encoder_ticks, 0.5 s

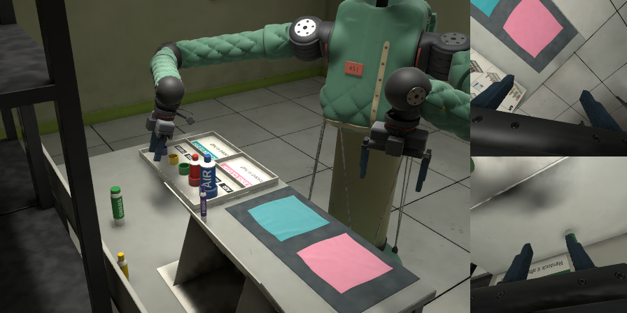R joints 50 74 -50 116 -116 92 -102, 690 -512 193, 22 -19 -96, 65 76 0, 55. L joints 74 40 -56 102 81 -115 57, 784 203 348, 0 0 -100, 0 100 0, 110. Torso joints 644. Base. Camera 1736 300 871, -79 -40 -47, -46 89 1
2618,2885,1476,3373,729,3096,892,55,2886,2498,1416,3210,2974,735,2693,110,644,0,0,2048

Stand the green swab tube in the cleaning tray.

2672,2761,1475,3175,695,3182,1021,55,2886,2499,1416,3211,2975,734,2694,110,644,0,0,2048
